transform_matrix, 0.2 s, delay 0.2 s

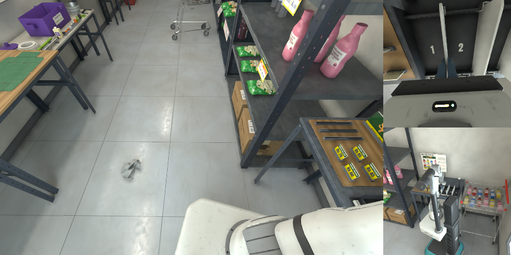R 268 -455 934, 0 0 -100, -97 -26 0, 3. Base. Camera -5 170 1554, 59 16 -79, 27 -96 0
matrix: 0.257 -0.966 0.001 0.268 -0.966 -0.257 0.000 -0.455 0.000 0.000 -1.000 0.934; gripper: 0.003
base: 0.000 0.000 0.000

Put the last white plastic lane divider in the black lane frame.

matrix: 0.258 -0.966 0.000 0.268 -0.966 -0.258 0.001 -0.455 -0.001 0.000 -1.000 0.934; gripper: 0.017
base: 0.000 0.000 -0.001
